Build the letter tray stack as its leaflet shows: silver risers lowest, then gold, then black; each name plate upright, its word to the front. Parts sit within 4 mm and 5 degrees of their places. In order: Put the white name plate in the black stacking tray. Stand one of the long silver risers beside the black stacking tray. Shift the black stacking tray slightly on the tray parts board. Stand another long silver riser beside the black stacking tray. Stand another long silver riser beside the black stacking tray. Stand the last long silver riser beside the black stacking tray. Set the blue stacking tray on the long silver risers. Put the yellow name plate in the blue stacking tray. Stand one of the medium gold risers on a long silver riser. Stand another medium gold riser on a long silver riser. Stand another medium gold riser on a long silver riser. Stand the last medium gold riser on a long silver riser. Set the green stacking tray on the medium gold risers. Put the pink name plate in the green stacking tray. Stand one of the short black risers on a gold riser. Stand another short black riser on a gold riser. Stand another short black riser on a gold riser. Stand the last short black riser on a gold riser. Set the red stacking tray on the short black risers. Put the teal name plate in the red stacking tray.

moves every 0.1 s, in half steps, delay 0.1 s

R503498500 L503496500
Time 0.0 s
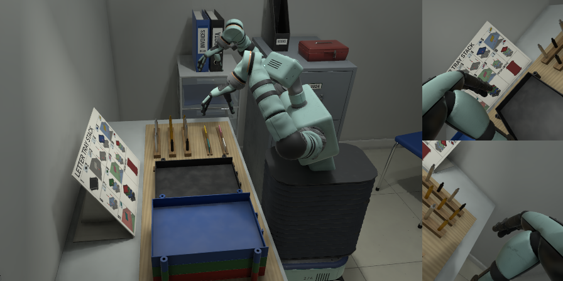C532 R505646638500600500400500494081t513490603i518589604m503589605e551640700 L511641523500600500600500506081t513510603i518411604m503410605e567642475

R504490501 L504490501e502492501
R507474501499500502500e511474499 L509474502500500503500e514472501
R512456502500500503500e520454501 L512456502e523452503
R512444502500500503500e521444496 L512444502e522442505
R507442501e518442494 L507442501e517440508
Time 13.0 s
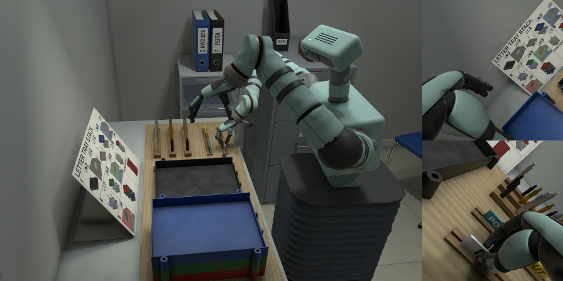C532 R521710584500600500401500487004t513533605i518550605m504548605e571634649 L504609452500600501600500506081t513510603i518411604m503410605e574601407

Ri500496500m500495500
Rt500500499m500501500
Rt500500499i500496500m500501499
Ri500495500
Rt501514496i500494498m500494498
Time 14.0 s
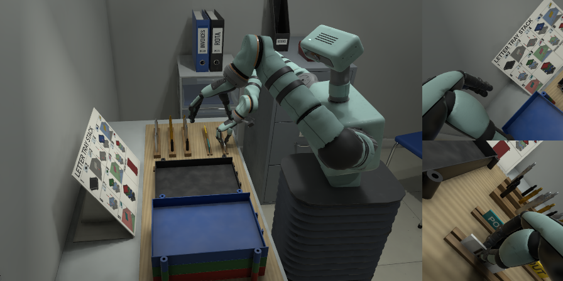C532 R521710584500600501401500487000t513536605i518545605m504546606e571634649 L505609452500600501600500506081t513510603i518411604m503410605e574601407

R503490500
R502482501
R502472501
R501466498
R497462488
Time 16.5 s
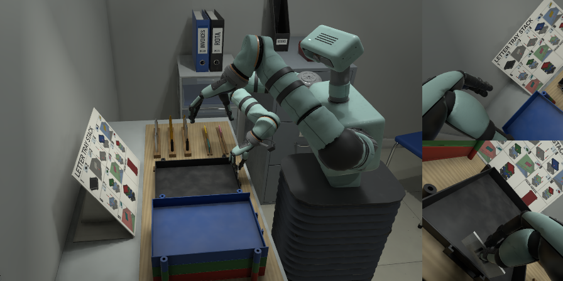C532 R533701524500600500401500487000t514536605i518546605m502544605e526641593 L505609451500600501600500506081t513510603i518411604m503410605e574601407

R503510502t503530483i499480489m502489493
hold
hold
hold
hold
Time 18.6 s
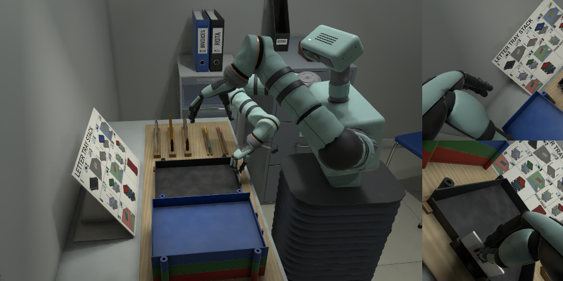C532 R533704524494600501405495468000t515536605i518546605m506544605e528646598 L505609452500600501600500506081t513510603i518411604m503410605e574601407

hold
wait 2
R501498498503504500500
R501498498503506500500
R502498501
R502500501
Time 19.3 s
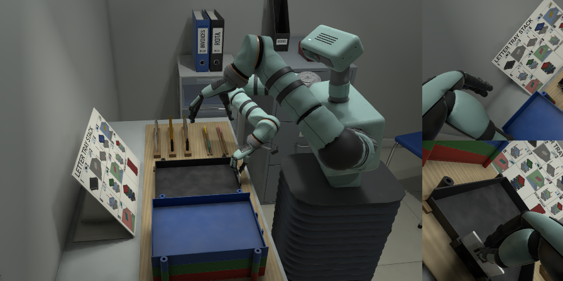C532 R533704524494600502405495470000t515536605i518546605m506544605e527646596 L505609452500600501600500506081t513510603i518411604m503410605e574601407

R503502502
R503502502
R502498501
hold
R502498501
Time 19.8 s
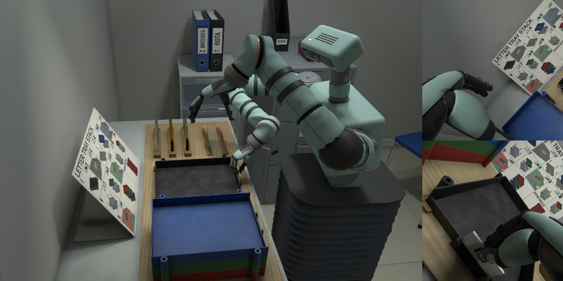C532 R533704524494600502405495470000t515536605i518546605m506544605e527646596 L505609452500600501600500506081t513510603i518411604m503410605e574601407

Rt500530483i498482490m498487492
hold
hold
hold
Rm500488493
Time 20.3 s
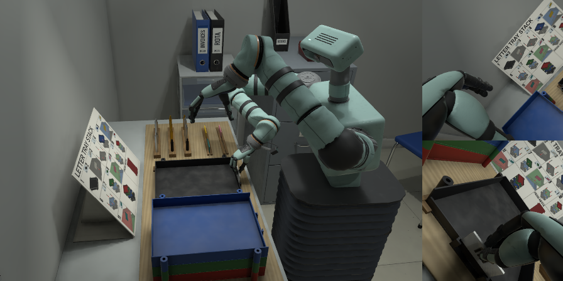C532 R533704524494600502405495470000t514536605i518546605m504544605e527646596 L505609452500600501600500506081t513510603i518411604m503410605e574601407

R502500501
hold
R504502501m502490494
hold
R502498501
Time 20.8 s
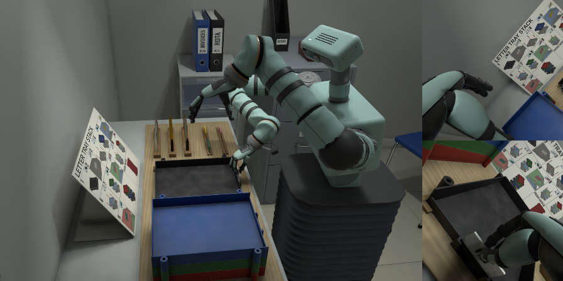C532 R533705524494600502405495470000t513536605i518546605m502544604e527646596 L505609452500600501600500506081t513510603i518411604m503410605e574601407

hold
R502498501
hold
hold
hold
Rt501529484i499481490
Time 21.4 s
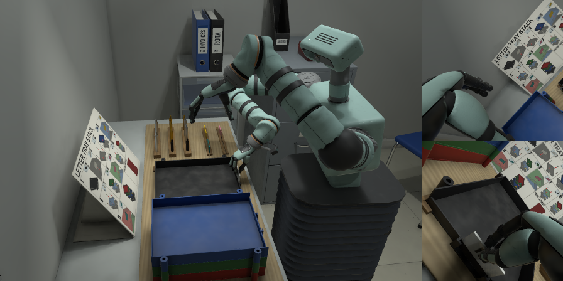C532 R533704524494600502405495470000t513536605i518546605m502544604e527646596 L505609452500600501600500506081t513510603i518411604m503410605e574601407

hold
R504498501
hold
R504498501
hold
hold
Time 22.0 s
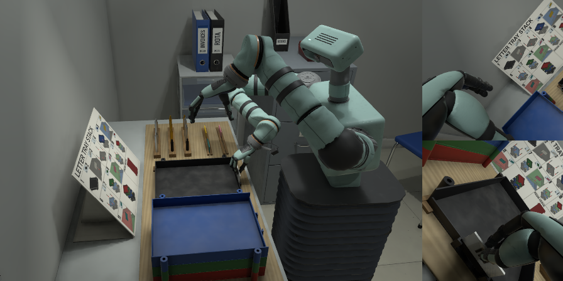C532 R534705524494600502405495470000t513536605i517546605m502544604e527646596 L505609452500600501600500506081t513510603i518411604m503410605e574601407

R502500501
R502502501
R502502501t500529484i499480490m503489494
R503502502
R503504502
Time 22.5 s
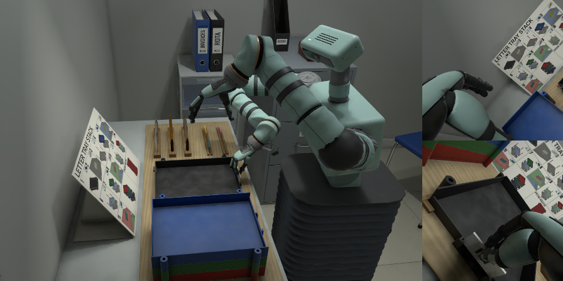C532 R534705524494600502405495470000t513536605i518546605m502544604e527647596 L505609452500600501600500506081t513510603i518411604m503410605e574601407

R502508501
R502508501i498481490
R502506501
R502506501
R502506501
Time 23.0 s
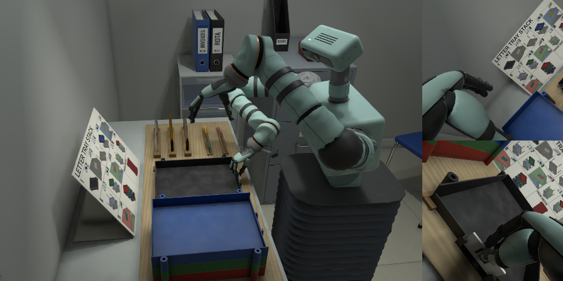C532 R534708524494600502405495471000t512536605i517546605m502544605e527649596 L505609452500600501600500506081t513510603i518411604m503410605e574601407

R502504501
R502502501t500529484i500480489m502488493
R503502502
R503502502
R502498501
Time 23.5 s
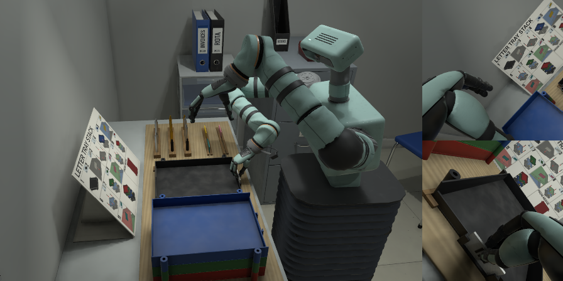C532 R534709524494600502405495471000t513536605i517546605m507545605e528650596 L505609452500600501600500506081t513510603i518411604m503410605e574601407

Ri499481491
hold
hold
Ri499482490m497487492
hold
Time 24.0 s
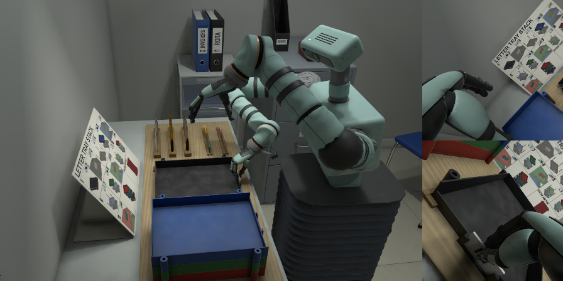C532 R533709524494600502405495471000t513536605i518546605m507545605e528650596 L505609452500600501600500506081t513510603i518411604m503410605e574601407

hold
hold
hold
R502502501
hold
R503504502
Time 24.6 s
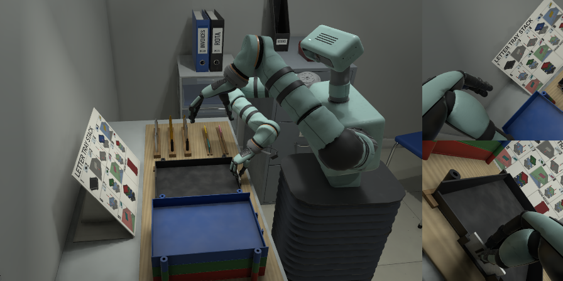C532 R534709524494600502405495470000t512536605i517546605m504544604e528650596 L505609452500600501600500506081t513510603i518411604m503410605e574601407

hold
R502504501501500498500
hold
hold
hold
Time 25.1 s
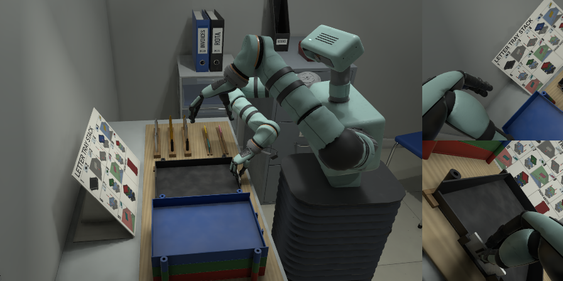C532 R534709524495600503405496470000t512536605i516546604m504544604e528650596 L505609452500600501600500506081t513510603i518411604m503410605e574601407

hold
R503502502
R503500502
R503498502
R503496502
R503494502
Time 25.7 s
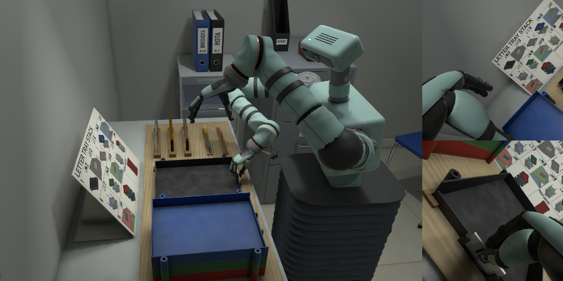C532 R534709524495600503405496471000t512536605i517546604m504544604e528650596 L505609452500600501600500506081t513510603i518411604m503410605e574601407

hold
hold
hold
hold
Rt502529484i499481490m500488493
hold
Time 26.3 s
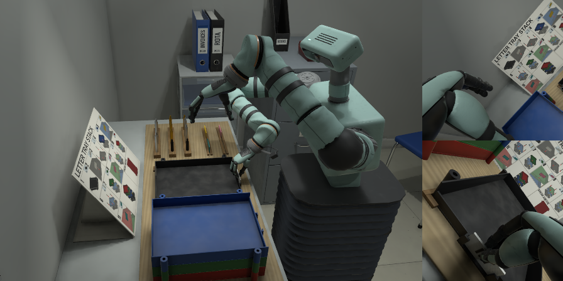C532 R534709524495600503405496471000t512536605i517546605m504544604e528650596 L505609452500600501600500506081t513510603i518411604m503410605e574601407

hold
Ri498483492m498486492
Rt499516493i498491496m498492495
R502498501t499500500i500499500m499500500
R502500501t500499500i501501500m501501500
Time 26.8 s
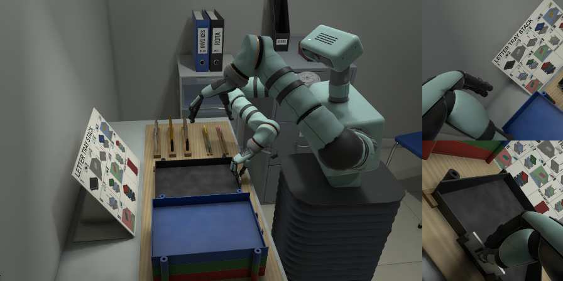C532 R534709524495600503405496471000t513535605i517546605m505544604e528650596 L505609452500600501600500506081t513510603i518411604m503410605e574601407

Rt500499500i501502500m501502500
Rt500499500i500502500m501502500
Rt500498500i500502500m501503500
Rt499489499i500509500m500509500
Rt499484499i500515500m499514500
Rt499484499i500515500
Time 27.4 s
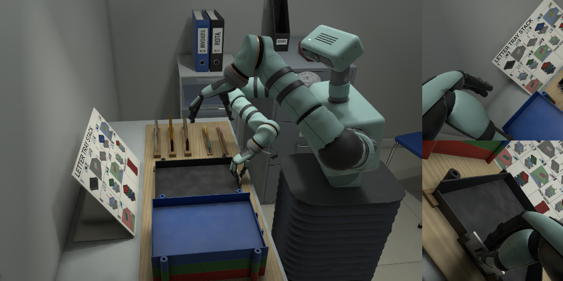C532 R534709524495600503405496470007t513531605i519550605m507549605e528650596 L505609452500600501600500506081t513510603i518411604m503410605e574601407

Ri499508500m497509500
Rt500495500i499502500
hold
R502492501
R503482500
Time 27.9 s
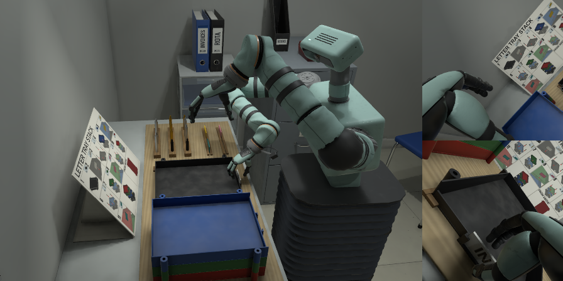C532 R534709524495600503405496470036t512515604i518563605m504563605e528650596 L505609452500600501600500506081t513510603i518411604m503410605e574601407

R502472501
R502462504
R495454509
R487450520500502500500
R473456537500504500500
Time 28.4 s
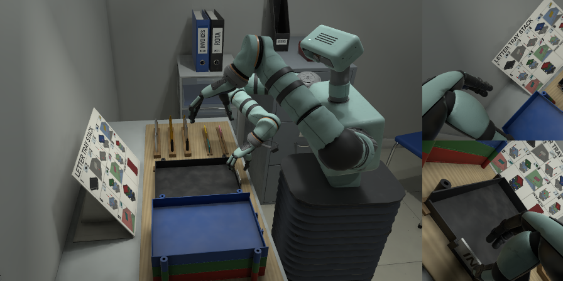C532 R533701525495600503405496470036t513515604i518563605m504563605e527643597 L505609452500600501600500506081t513510603i518411604m503410605e574601407

R456470555498504499500
R446476564498506499500
R442478569498506499500
R441478568498506499500
R442478566500506500500
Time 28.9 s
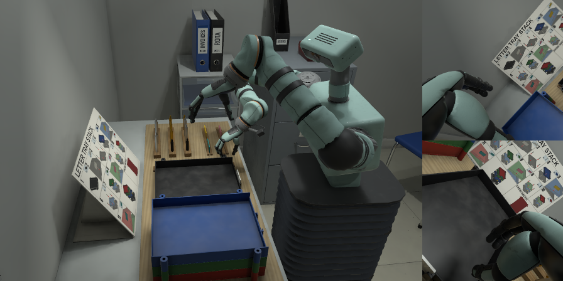C532 R519692541497600501403497475036t513515605i518563605m504563605e538636622 L505609452500600501600500506081t513510603i518411604m503410605e574601407

R443478565500506500500
R446476564498506499500
R445476566498506499500
R444478568498506499500
R441476568498506499500
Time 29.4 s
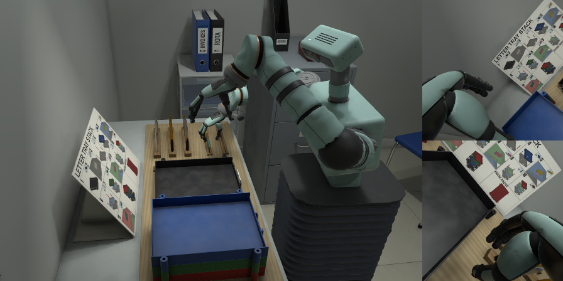C532 R505687557498600501402498480036t513515605i518563605m504563605e548633633 L505609452500600501600500506081t513510603i518411604m503410605e574601407

R442476566500506500500
R443480565500506500500
R442484566500506500500
R446492564500504500500
R454508561500502500500
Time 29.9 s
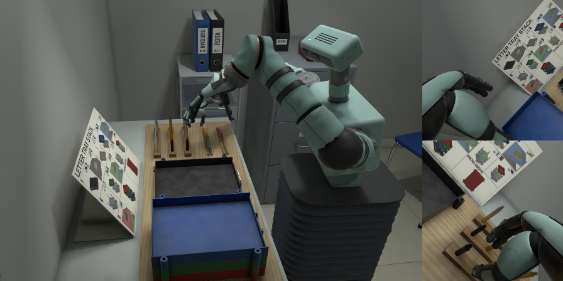C532 R488682576500600500401500485036t513515605i518563605m504563605e556631640 L505609452500600501600500506081t513510603i518411604m503410605e574601407

R467526545
R484540523
R494544508
R499538502
R503528500
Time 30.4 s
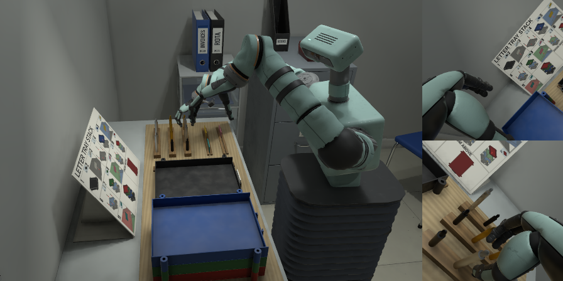C532 R480692586500600500401500486036t513515605i518563605m504563605e556636641 L505609452500600501600500506081t513510603i518411604m503410605e574601407

R503518500
R501508498
hold
hold
hold
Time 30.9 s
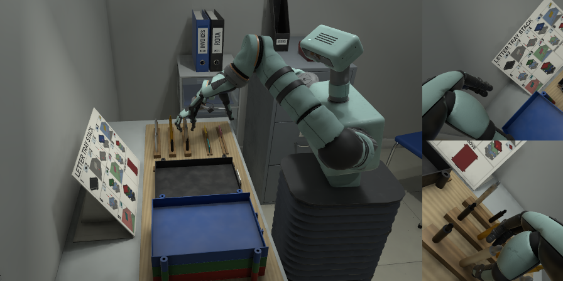C532 R480696586500600500401500486036t513515605i518563605m504563605e556637640 L505609452500600501600500506081t513510603i518411604m503410605e574601407

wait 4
R502502497t500506500i500496500m500496500
R502506497
R503506500t500506500i500496500
R503504500t500505500i500496500m499496500
R501502498t500504500i500496500m499496500
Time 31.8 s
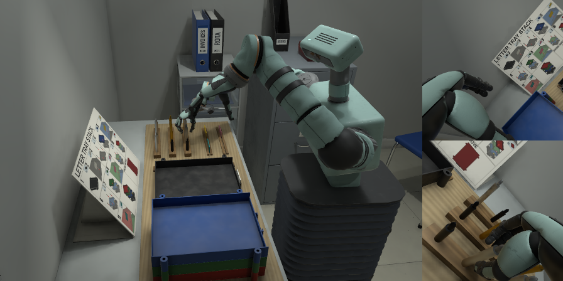C532 R480697586500600500401500486025t513521605i518559605m504559605e555638640 L505609452500600501600500506081t513510603i518411604m503410605e574601407

R501500498t500504500i500496500m500496500
Rt500504500i500496500m500496500
Rt500504500i500496500m500496500
Rt500504500i500496500m500496500
Rt500505500i500495500m500496500
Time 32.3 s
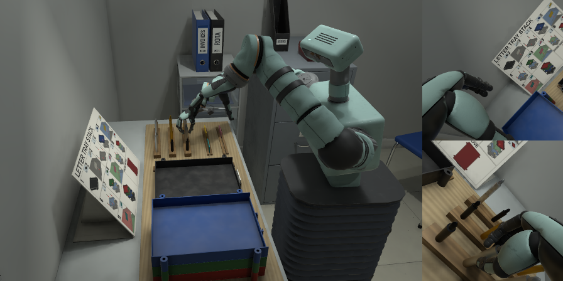C532 R480698586500600500401500486013t513527605i518553605m503553605e555638640 L505609452500600501600500506081t513510603i518411604m503410605e574601407

Rt500505500i500495500m500496500
Rt500505500i500495500m500496500
Rt500500499m500498500
Rt500507497i500496498m500499499
Rt501515494i499493496m500497498
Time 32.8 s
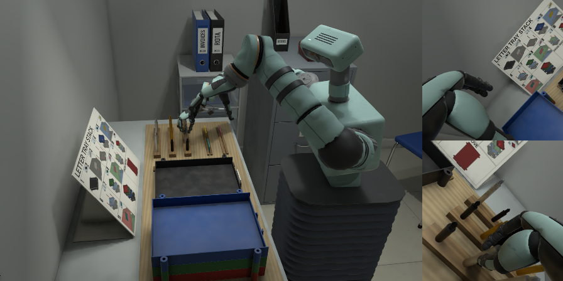C532 R480698586500600500401500486007t513529605i518548605m503549605e555638640 L505609452500600501600500506081t513510603i518411604m503410605e574601407

Rt502521492i499490495m500495497
Rt502518493
Rm501493497
Rt501514494
hold
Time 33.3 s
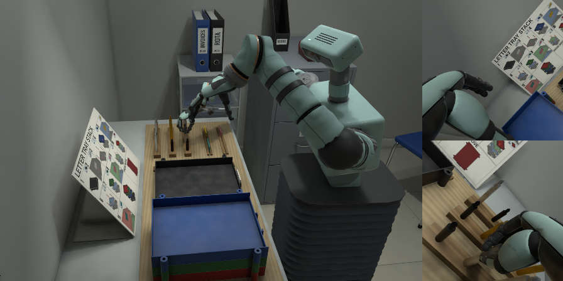C532 R479698586500600500401500486003t513534603i518546604m503551605e555638640 L505609452500600501600500506081t513510603i518411604m503410605e574601407

hold
R502492501
R502484501
R502474501e498484499
R502464501
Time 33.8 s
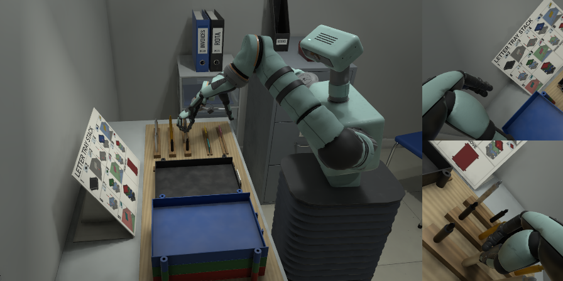C532 R479695586500600500401500486003t513533603i518546604m503551605e555636640 L505609452500600501600500506081t513510603i518411604m503410605e574602407

R503454500
R504446498i499492497m501491496
R504438495
R501434486
R498444458
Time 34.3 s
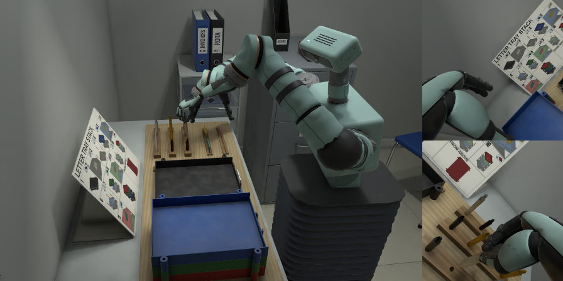C532 R479681585500600500401500486003t513533603i518546604m503551605e556630640 L505609452500600501600500506081t513510603i518411604m503410605e574602407

R495462429
R491480411
R491492406t501511496i499495498
R489498407t501513495i499494498
R491498411t500511496i500496499
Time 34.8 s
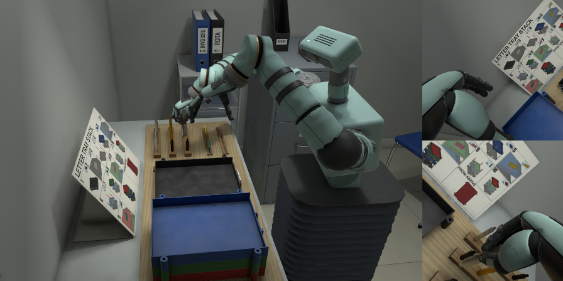C532 R476676562500600500401500486002t513533603i517545604m503551605e542630627 L504609452500600501600500506081t513510603i518411604m503410605e574602407

R493498410t500509497i500498499m501492496
R494496408
R493498410e463498422
R491498411t500512496i500497499m500491496
R491498411t500514494i499496498m500490495
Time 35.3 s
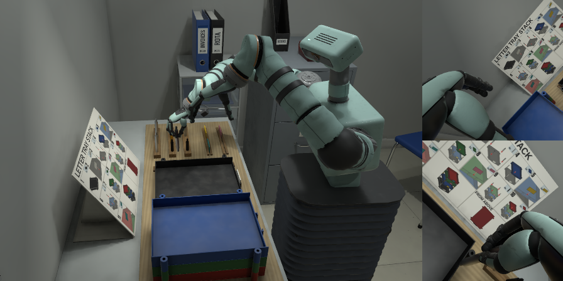C532 R473676536500600500401500486002t514533604i518545604m504551605e531630606 L505608452499600501600500506081t513510603i518411604m503410605e574601407

R490500410i499495498
R490498410t500514494i499494498m501489495
R494498411
R497498411
R497496411
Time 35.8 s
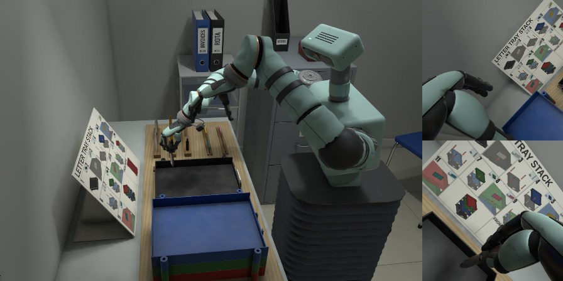C532 R470677511501600500401501486001t514534603i517544604m503551605e526631582 L504609452500600501600500506081t513510603i518411604m503410605e574601407

R493496410
R490496413
R491500421
R494504431
R496516451
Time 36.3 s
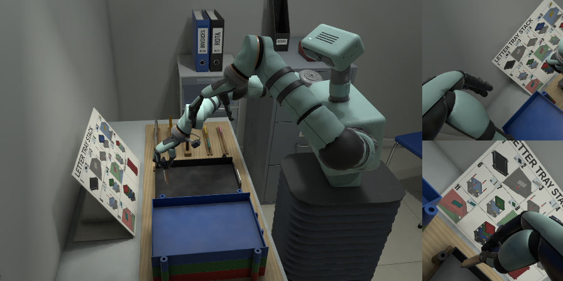C532 R468677487501600501401501486000t514534603i517544604m503551605e530634554 L505609451500600501600500506081t513510603i518411604m503410605e574601407

R498528470
R499532489t499513494i500496498m501488494
R500528500
R502520504
R503510502
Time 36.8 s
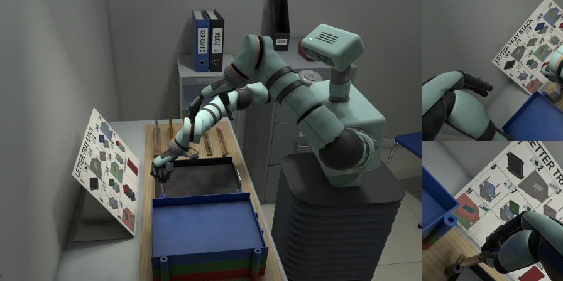C532 R467685483500600500401500486000t514534603i518543603m503551605e532638548 L505609452500600501600500506081t513510603i518411604m503410605e574601407

hold
R505498504
hold
Rt498513495i500498499
hold
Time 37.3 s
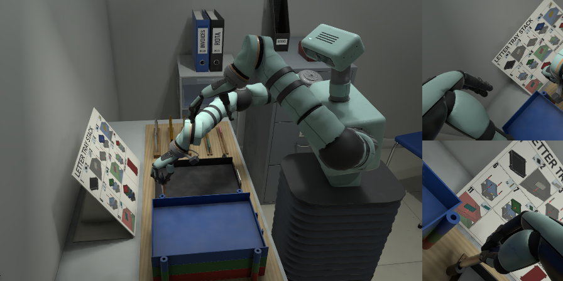C532 R467686482500600500401500486000t514534603i518543603m503551605e532639548 L505609452500600501600500506081t513510603i518411604m503410605e574601407

hold
R503496505
R505496507
Rm502487493
hold
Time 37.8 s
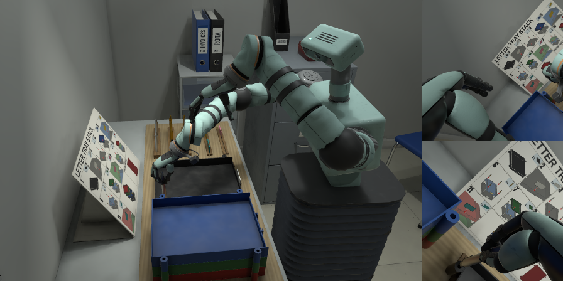C532 R467686483500600500401500486000t514534603i518543603m503551605e532639549 L505609452500600501600500506081t513510603i518411604m503410605e574601407

hold
R503496502502500501500t497513494i499499500m500489494
R505498504505500504500
R506502502505500507500
R506502502505500507500t500513495m499485493
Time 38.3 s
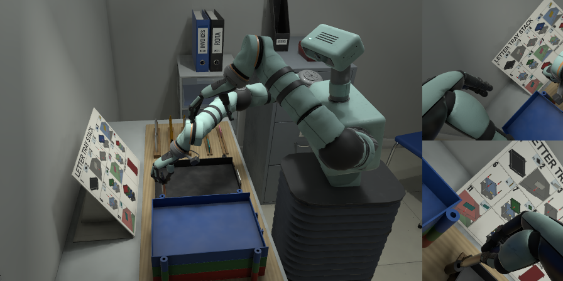C532 R467687483498600502401498486001t512534603i517543603m505552605e532639549 L505609452500600501600500506081t513510603i518411604m503410605e574601407

R506502502505500504500
R504502501503500502500
R503502502
R505502504
R505502504
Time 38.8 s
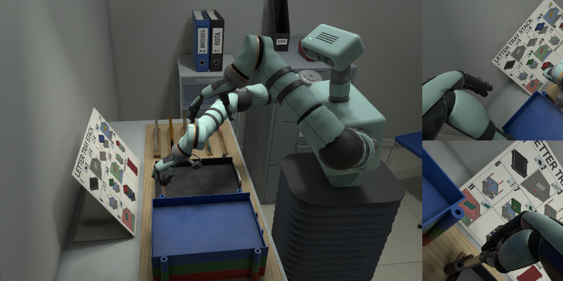C532 R468688483495600505401496486000t514535603i517543604m501550604e533640548 L505609452500600501600500506081t513510603i518411604m503410605e574601407

R502504504
R503504502t497512495i500498499
R503506502
R503508502
R503496502
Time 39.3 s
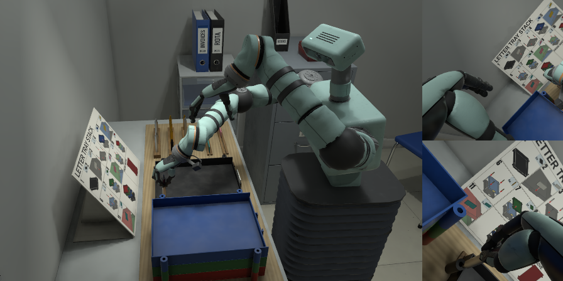C532 R468689483495600505401495486000t514535603i517543603m501549604e533641547 L505609452500600501600500506081t513510603i518411604m503410605e574601407

hold
hold
Rt496512495i500499500
hold
hold
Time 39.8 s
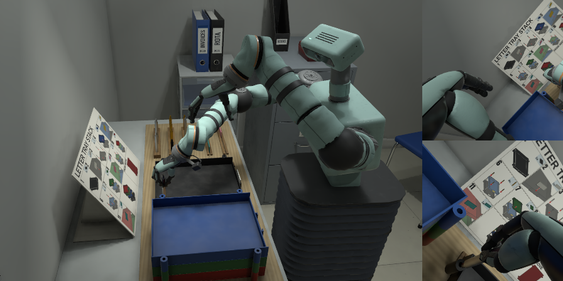C532 R468689483495600505401496486000t514535603i517543604m501550604e533640547 L505609452500600501600500506081t513510603i518411604m503410605e574601407

hold
R502496504497502500500t495512495
R502496504494502501500
R502496504494500501500
R503498502
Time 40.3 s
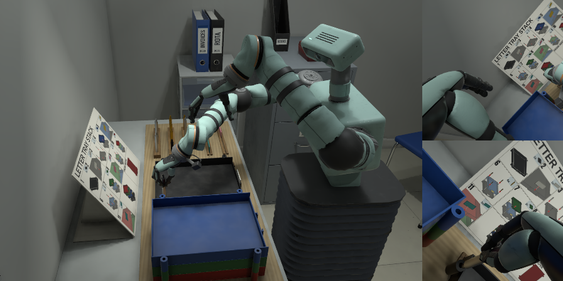C532 R467689483495600502401495487000t513535603i517543604m501550604e532641549 L505609452500600501600500506081t513510603i518411604m503410605e574601407

hold
R503500502
R503504502t494512495
R502506504
R502508504
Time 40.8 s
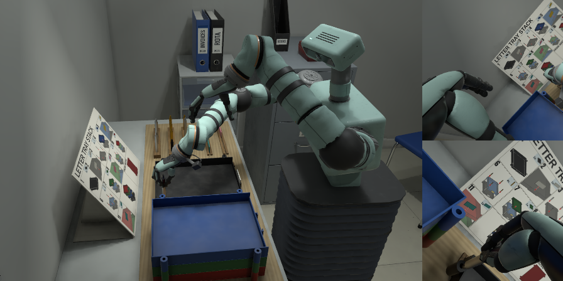C532 R467689483495600502401495487000t513535603i517543604m501550604e532641549 L505609452500600501600500506081t513510603i518411604m503410605e574601407

R503496502m504489495
hold
hold
Rt495513494i500501500m501488494
R505494504
